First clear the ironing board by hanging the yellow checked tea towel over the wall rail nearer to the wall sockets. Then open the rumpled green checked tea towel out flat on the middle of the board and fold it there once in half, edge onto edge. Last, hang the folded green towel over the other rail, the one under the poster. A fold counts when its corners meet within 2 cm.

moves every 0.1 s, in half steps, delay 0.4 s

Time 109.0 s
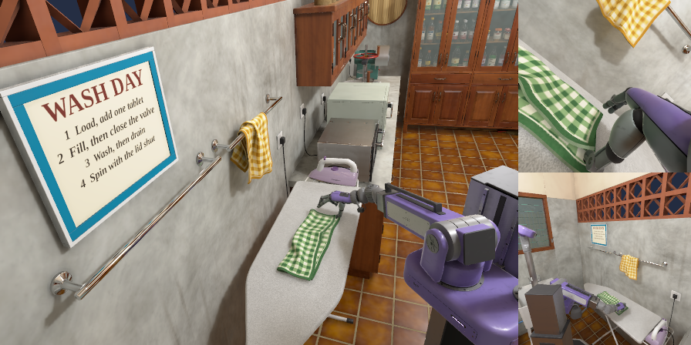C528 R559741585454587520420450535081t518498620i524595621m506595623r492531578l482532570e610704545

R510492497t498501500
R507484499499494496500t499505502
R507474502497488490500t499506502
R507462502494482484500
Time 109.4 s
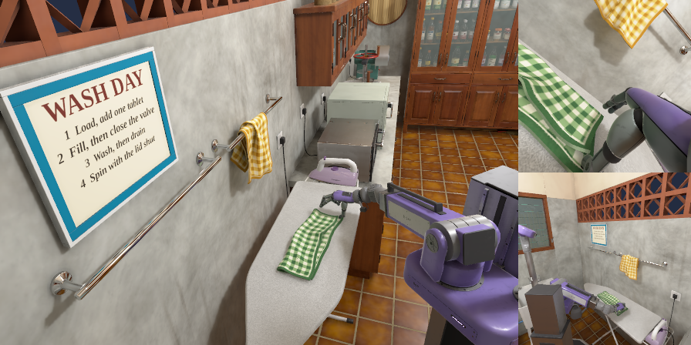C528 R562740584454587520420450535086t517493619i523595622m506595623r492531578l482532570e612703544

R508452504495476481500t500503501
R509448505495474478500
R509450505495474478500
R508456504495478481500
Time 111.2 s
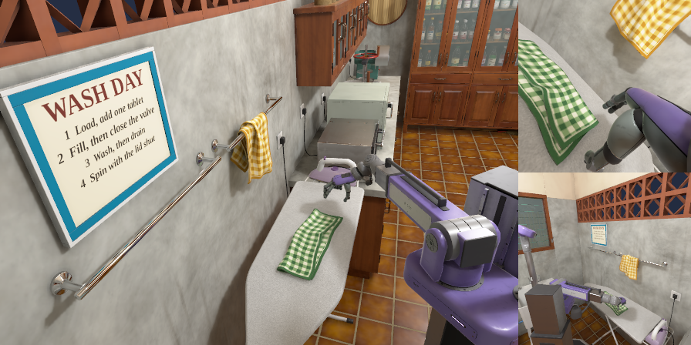C528 R567723585474597503404474511079t515500622i524595622m506595623r492531578l482532570e611680560

R459530485493512467500
R456532485493514464500
R456534485495514463500
R458534488496512467500
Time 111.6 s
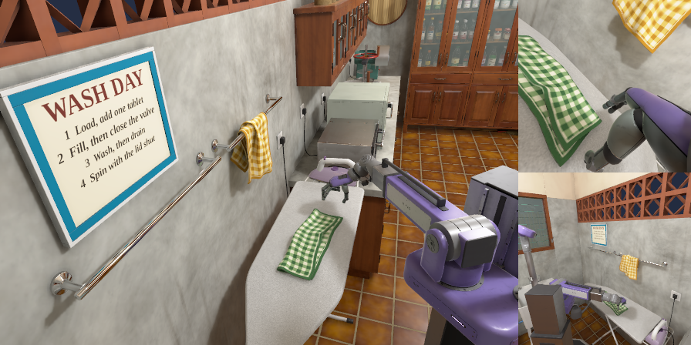C528 R563727584486599501402486516079t515500622i524594622m506595623r492531578l482532570e604679558

R464536488495510473500
R477534491497506481500
R488532495498502488500
R499526498
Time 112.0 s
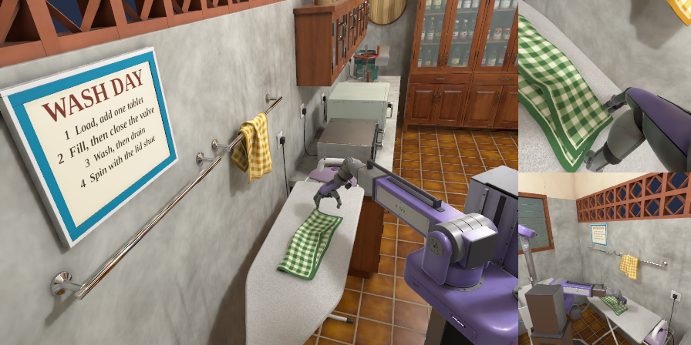C528 R556734582511599496404511525079t515500622i524594622m506595623r492531578l482532570e587680556

R506520498500500500500
R512510498
R516504497
R517500499
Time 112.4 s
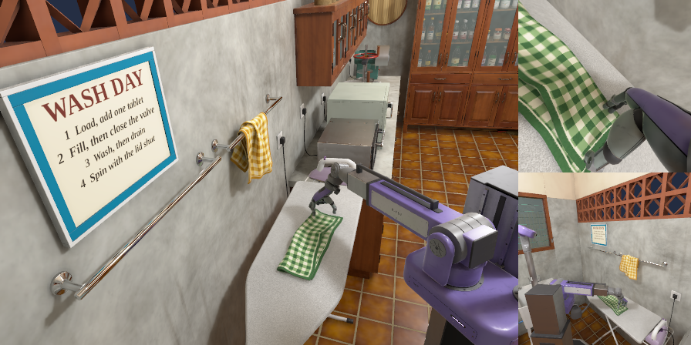C528 R553741581520598494406521528079t515500622i524594622m506595623r492531578l482532570e580684557

R518498500
R518498500
R519498497
R517496499
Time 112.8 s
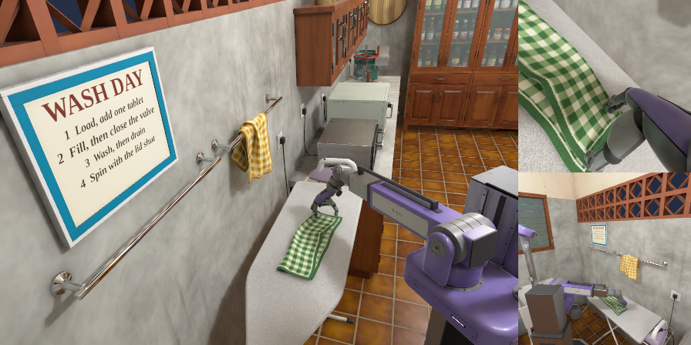C528 R556743580520598494406521528079t515500622i524595622m506595623r492531578l482532570e583685556

R516492500
R510476499
R503462497
R499454498
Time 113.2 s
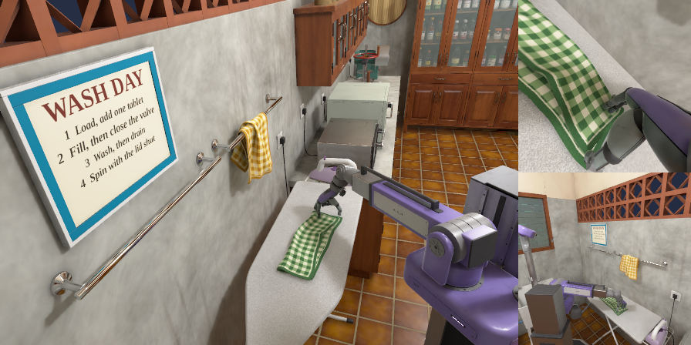C528 R560742581520598494406520528079t515500622i524595622m506595623r492531578l482532570e586685556

R499456498
R499472498
hold
hold
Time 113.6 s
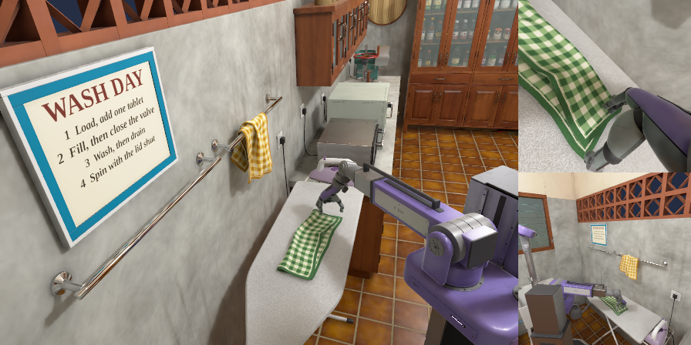C528 R561736581520598494406520528079t515500622i524595622m506595623r492531578l482532570e587679556

hold
Ri497484501m498485500
Ri498488502m497486502
Ri499489502m497487502
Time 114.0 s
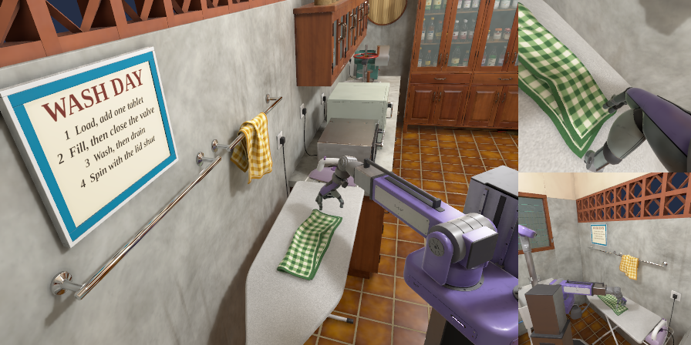C528 R561732581520598494406521528079t515500622i524595622m506595623r492531578l482532570e587677556

Ri500491501m500481496
Ri500486500m501481495
Ri499485499m501481494
Rm500482492
Rm500483491
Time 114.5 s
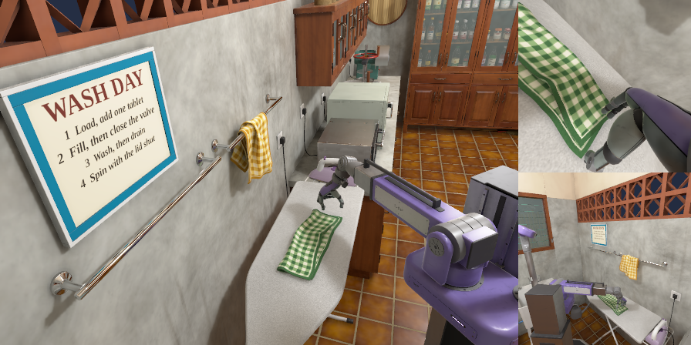C528 R561733581520598494406521528066t515500622i522582624m503580624r492531578l482532570e587677556

Rm501484490
Rm501485488
Rm501487487
Rm500489488
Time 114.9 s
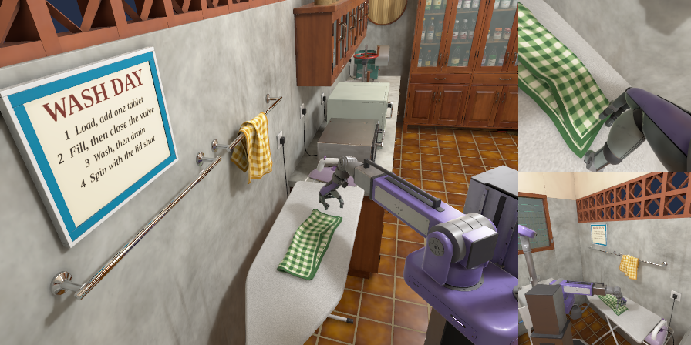C528 R561733581520598494406521528045t515500622i521566623m504555616r492531578l482532570e587677556

hold
R500498497500506500500
R499498496501516502500
R496500493504524502500
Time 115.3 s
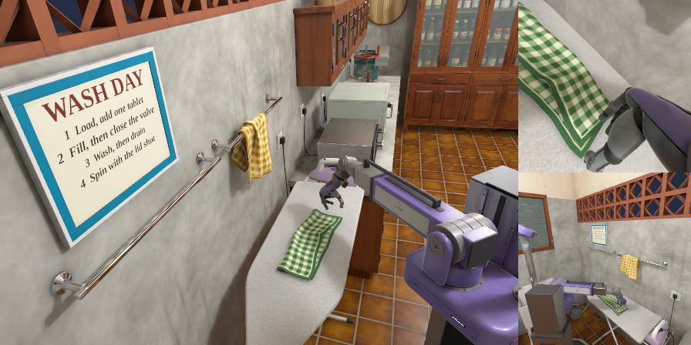C528 R561733581520598494406521528036t515500622i521565623m505537601r492531578l482532570e587677556

R495500491505532503500
R495500491505536503500
R495500491505538503500
R494500490505538503500
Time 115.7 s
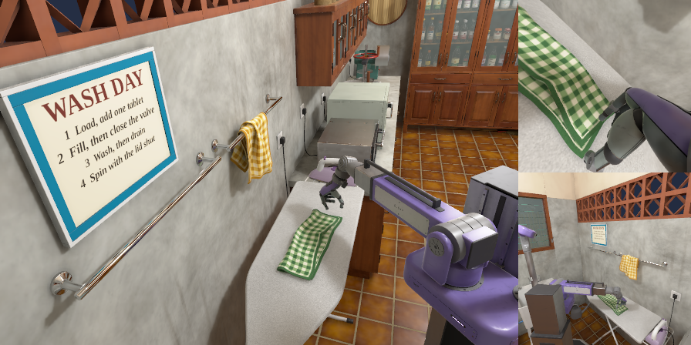C528 R561732581519598493408520535033t515500622i521565623m505532596r492531578l482532570e587677553

R494498490505536503500
R495498491505536503500
R495500491507538502500
R495500491507538502500
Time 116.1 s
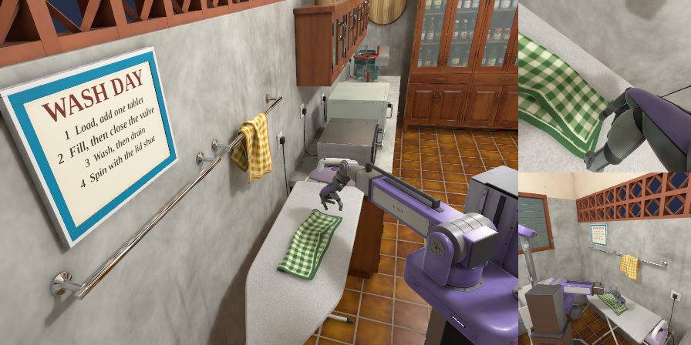C528 R560733579514599492420516558033t515500622i521565623m505532596r492531578l482532570e586678546

R495500491505536503500
R495500491505536503500
R494500490505538503500
R495500488505538503500
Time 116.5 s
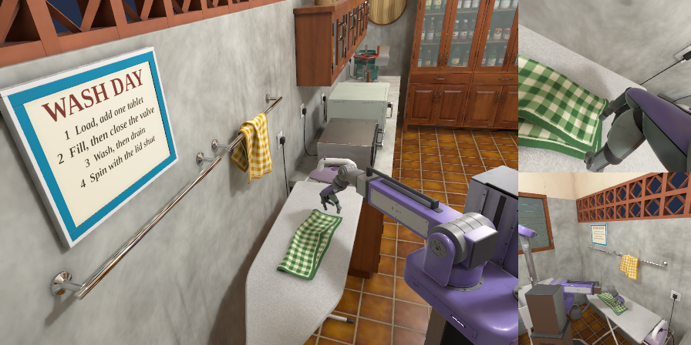C528 R559733577510599492438512577033t515500622i521565623m505532596r492531578l482532570e584678538

R497500490505536503500
R495500491505536503500
R494500490507538502500
R497502490506538500500
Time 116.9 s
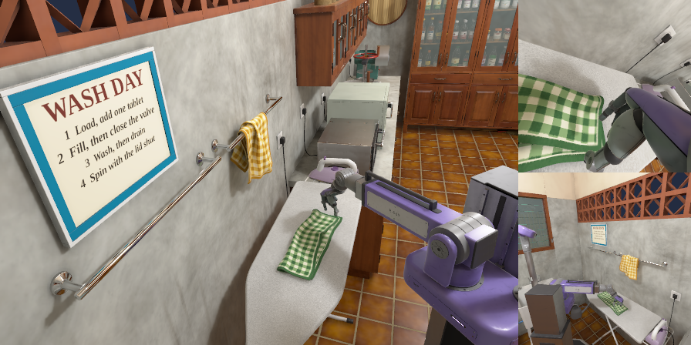C528 R558733576506600494460508591033t515500622i521565623m505532596r492531578l482532570e580679532

R497502490504538502500
R498504488505538503500
R501506486506538500500
R507510484506538500500
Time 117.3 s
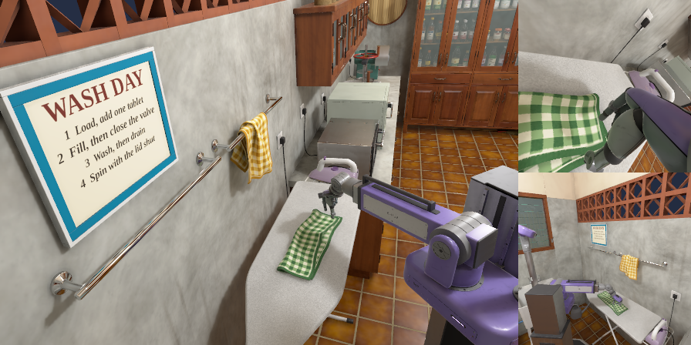C528 R557734574502600497486504599033t515500622i521565623m505532596r492531578l482532570e576680527

R511514483506538500500
R515518480504536499500
R516518479505536496500
R516522479503534497500
